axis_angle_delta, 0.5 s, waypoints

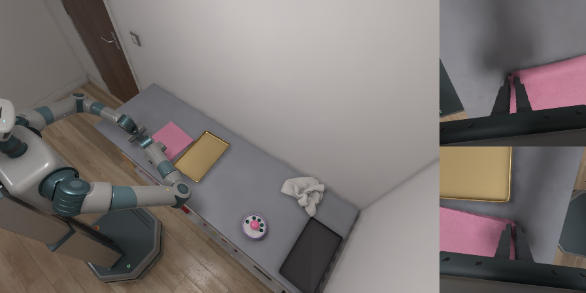R 508 -97 18, 18 0 -98, -98 4 -18, 9. L 526 104 19, 18 -2 -98, 98 -7 18, 11. Base. Camera 171 -857 1283, 42 37 -83, 64 -77 -1

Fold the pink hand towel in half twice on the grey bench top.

right position: 2.8 -0.1 4.6; rotation: -0.02 1.00 0.01 3.7; gripper: 0.4
left position: 2.6 0.1 4.5; rotation: 0.16 0.99 0.02 3.6; gripper: 0.6
base: 0.0 0.0 0.0
